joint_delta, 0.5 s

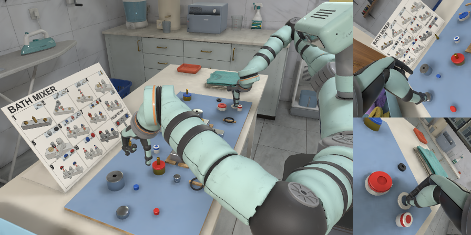R joints 136 86 -133 133 -144 98 -74, 458 -348 25, 0 0 -100, 45 -89 0, 0, tips 10 36 105, 14 43 105, 5 37 55. L joints 103 96 -70 106 114 -76 48, 571 325 180, 0 0 -100, -98 21 0, 37, tips 13 -5 105, 12 -73 105, 5 -37 62. Torso joints 129. Base. Camera 264 759 587, 36 -79 -50, -92 -40 -3

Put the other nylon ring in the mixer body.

R457692532575381482314500t503514495i502487495m500501498 L500499500499499500500501t500500500i500501500m500500500
